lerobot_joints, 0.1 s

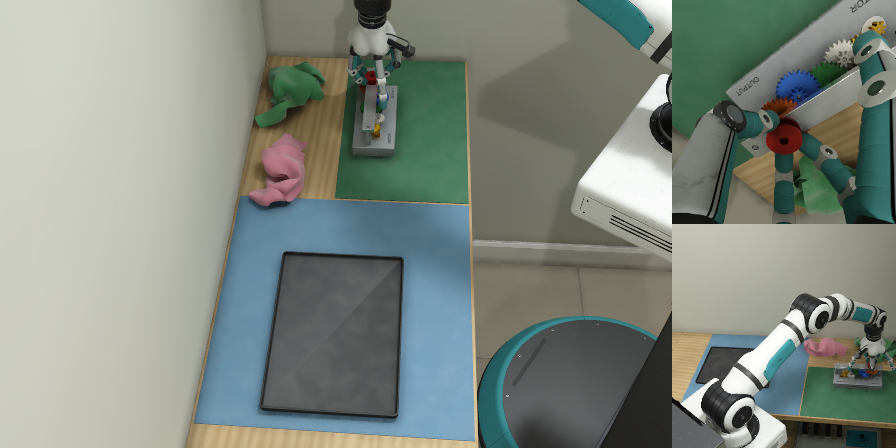R joints 3 65 64 0 52 -36, 739 -40 97, 0 0 -100, 84 54 0, 24, tips 0 -21 146, 89 -29 145, 12 16 146, -11 16 147, -89 -29 146. Torso joints 808. Camera -72 1106 1307, 40 -49 -78, -80 -60 -3
{"j1.pos": 3.4, "j2.pos": 64.6, "j3.pos": 63.6, "j4.pos": 0.0, "j5.pos": 51.6, "j6.pos": -36.0, "grip.pos": 15, "thumb_x.pos": 0.0, "thumb_y.pos": -20.6, "thumb_z.pos": 146.1, "index_x.pos": 89.0, "index_y.pos": -29.0, "index_z.pos": 145.5, "middle_x.pos": 11.9, "middle_y.pos": 16.5, "middle_z.pos": 146.2, "ring_x.pos": -11.2, "ring_y.pos": 15.6, "ring_z.pos": 146.6, "little_x.pos": -88.7, "little_y.pos": -29.0, "little_z.pos": 145.5, "t1.pos": 808.1}

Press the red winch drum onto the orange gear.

{"j1.pos": 3.4, "j2.pos": 64.6, "j3.pos": 63.5, "j4.pos": 0.0, "j5.pos": 51.7, "j6.pos": -36.0, "grip.pos": 17, "thumb_x.pos": 0.0, "thumb_y.pos": -22.5, "thumb_z.pos": 146.3, "index_x.pos": 88.9, "index_y.pos": -29.0, "index_z.pos": 145.6, "middle_x.pos": 13.3, "middle_y.pos": 18.0, "middle_z.pos": 146.4, "ring_x.pos": -11.1, "ring_y.pos": 16.6, "ring_z.pos": 146.6, "little_x.pos": -88.5, "little_y.pos": -29.0, "little_z.pos": 145.6, "t1.pos": 808.1}
